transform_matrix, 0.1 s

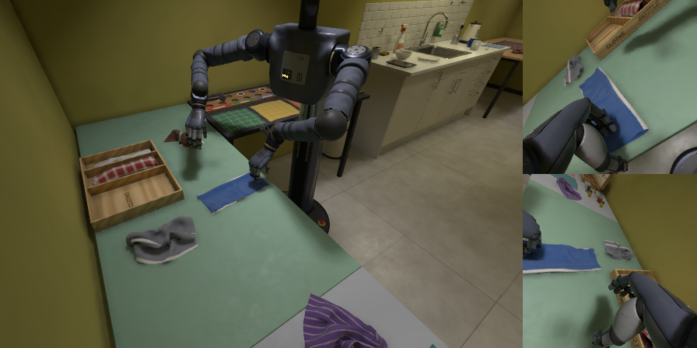R 445 -243 152, 0 0 -100, 85 52 0, 80, tips 15 -1 124, 21 94 125, 4 94 125, -13 95 121, -27 94 107. L 354 4 29, -5 2 -100, -95 32 5, 43, tips 15 2 124, 21 -56 125, 4 -56 125, -12 -56 122, -28 -74 110. Base. Camera 1059 566 732, -63 -48 -61, -62 78 2
right matrix: -0.521 0.854 -0.002 0.445 0.854 0.521 0.002 -0.243 0.002 -0.001 -1.000 0.152; gripper: 0.080; thumb: 0.015 -0.001 0.124; index: 0.021 0.094 0.125; middle: 0.004 0.094 0.125; ring: -0.013 0.095 0.121; little: -0.027 0.094 0.107
left matrix: -0.316 -0.947 -0.050 0.354 -0.949 0.316 0.018 0.004 -0.001 0.053 -0.999 0.029; gripper: 0.043; thumb: 0.015 0.002 0.124; index: 0.021 -0.056 0.125; middle: 0.004 -0.056 0.125; ring: -0.012 -0.056 0.122; little: -0.028 -0.074 0.110
base: 0.000 0.000 0.000

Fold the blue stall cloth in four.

right matrix: -0.521 0.854 -0.002 0.445 0.854 0.521 0.002 -0.243 0.002 0.000 -1.000 0.152; little: -0.028 0.096 0.107
left matrix: -0.314 -0.948 -0.049 0.354 -0.949 0.314 0.014 0.004 0.002 0.051 -0.999 0.021; ring: -0.013 -0.056 0.122; little: -0.027 -0.071 0.109
